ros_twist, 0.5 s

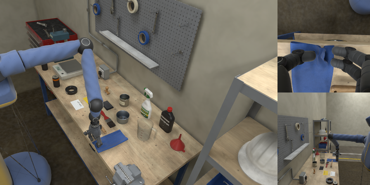R 518 -606 25, 0 0 -100, 3 100 0, 34, tips 0 -29 158, 15 27 160, -15 27 160. Camera 32 -1517 1298, 54 58 -61, 78 -62 10

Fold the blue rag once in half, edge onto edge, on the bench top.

twist: {linear: {x: -0.003, y: 0.002, z: -0.009}, angular: {x: 0.00, y: -0.01, z: 0.00}}
gripper: {position: 0.031}
thumb: {thumb_x: 0.000, thumb_y: 0.005, thumb_z: 0.000}
index: {index_x: 0.000, index_y: -0.004, index_z: 0.000}
middle: {middle_x: 0.000, middle_y: -0.004, middle_z: 0.000}
